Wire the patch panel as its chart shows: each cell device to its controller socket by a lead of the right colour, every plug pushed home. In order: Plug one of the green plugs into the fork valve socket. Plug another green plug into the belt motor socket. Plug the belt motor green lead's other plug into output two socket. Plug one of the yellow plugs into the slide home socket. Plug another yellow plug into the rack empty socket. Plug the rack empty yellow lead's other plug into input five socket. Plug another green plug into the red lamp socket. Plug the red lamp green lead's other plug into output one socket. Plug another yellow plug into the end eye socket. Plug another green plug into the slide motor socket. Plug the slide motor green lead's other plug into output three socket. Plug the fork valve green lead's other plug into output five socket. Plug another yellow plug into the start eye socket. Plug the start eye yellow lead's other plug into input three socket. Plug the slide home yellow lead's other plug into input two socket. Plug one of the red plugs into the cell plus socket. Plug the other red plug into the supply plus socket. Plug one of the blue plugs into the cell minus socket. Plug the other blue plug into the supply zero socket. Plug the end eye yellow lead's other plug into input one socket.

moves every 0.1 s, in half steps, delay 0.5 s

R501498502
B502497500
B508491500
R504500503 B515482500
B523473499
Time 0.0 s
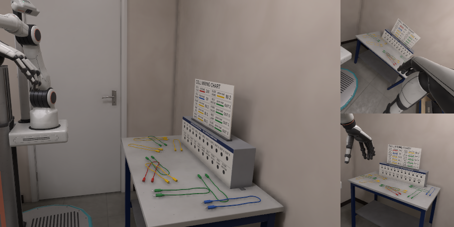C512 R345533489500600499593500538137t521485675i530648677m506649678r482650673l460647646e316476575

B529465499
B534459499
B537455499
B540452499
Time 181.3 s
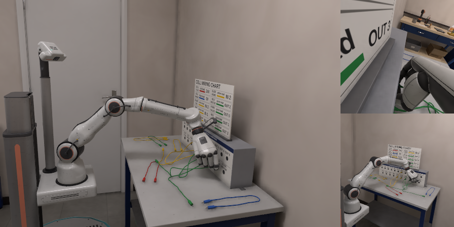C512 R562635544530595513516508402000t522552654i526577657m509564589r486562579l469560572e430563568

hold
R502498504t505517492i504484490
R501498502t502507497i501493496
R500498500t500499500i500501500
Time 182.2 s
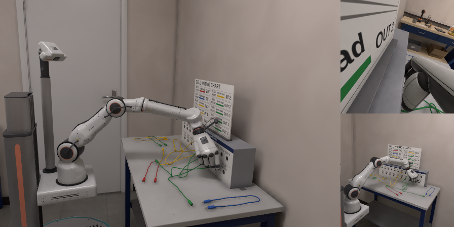C512 R563635545530595513516508402000t521553654i526578657m509564589r486562579l469560572e431564568

R478496493501492497500t503498500i499506499m500499508r500495507l502496506
R484496495501494497500i500502500m500500509r500498508l501499506
R489498497i500499500m500500508r500499505l500499503
R492498498500498500500m500500503l500500502
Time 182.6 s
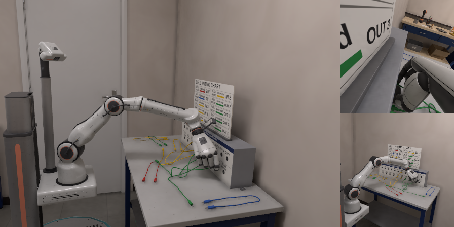C512 R561635544531594514520508402003t521549654i526582657m509564589r486561579l468559572e427560567

Rm499500503r500500503l500500502
Rm499500503r500500503l501500502
Rr500500503l501500502
Rm500500502r500500503l501500502
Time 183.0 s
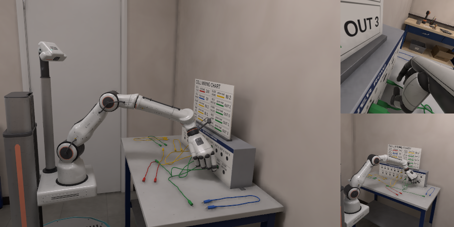C512 R557635543531594516525508403008t524546654i525588656m509563601r486558588l469557579e422556566

R497496499t501499500i500501500l500500503
R496484500
R495470498l500499502
R493448499
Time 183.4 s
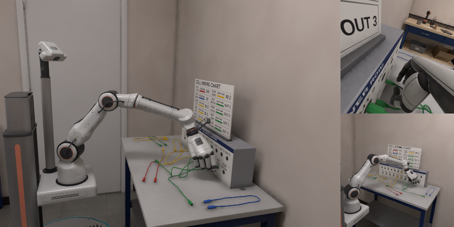C512 R557635543531594516525508404007t524546654i525588656m509562605r486557592l470556582e422555566

R488428499l501500500
R480406501500498500500
R475402504500494500500
R472416508499482498500
R469436514499470498500
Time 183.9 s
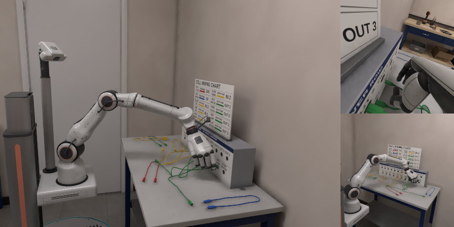C512 R556631542531594516525508404009t525546654i525589657m509562605r486557594l469555585e420554566

R465458519500464500500
R461470521502462499500
R459480522502462499500
R460486523501462497500
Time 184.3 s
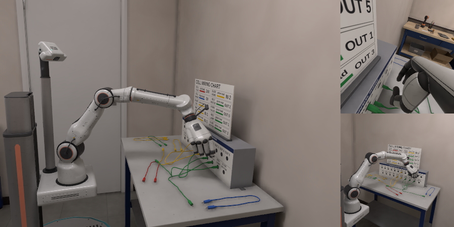C512 R552612543531593517529508405009t525545654i525589657m509562605r486557594l470556585e413549566

R464490522501464497500
R467492518502466499500
R469496519502466499500
R471496518502468499500
